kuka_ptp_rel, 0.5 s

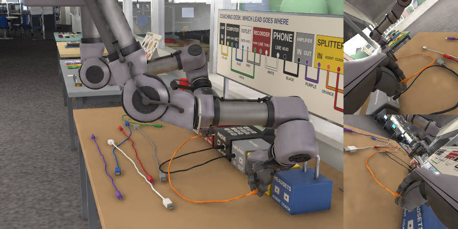R joints 16 5 71 55 -94 -105, 442 -159 846, 5 24 -97, -21 95 23, 7, tips 15 37 124, 21 59 125, 5 58 125, -12 43 55, -28 40 50. L joints -5 -1 108 49 -94 -76, 363 115 909, 3 -22 -98, -11 97 -22, 6, tips 15 -36 124, 21 -58 125, 5 -57 125, -12 -43 56, -28 -40 51. Torso joints 603. Base. Camera 119 -1088 1291, 11 96 -26, 99 -12 0

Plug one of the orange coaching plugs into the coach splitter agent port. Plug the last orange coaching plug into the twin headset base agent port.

R: PTP_REL {A1 3.98, A2 -0.59, A3 -6.69, A4 -0.83, A5 1.63, A6 -2.38}
R: GRIP(0.0)
L: PTP_REL {A1 -0.05, A2 -0.04, A3 0.03, A4 -0.03, A5 -0.01, A6 -0.01}
L: GRIP(0.0)
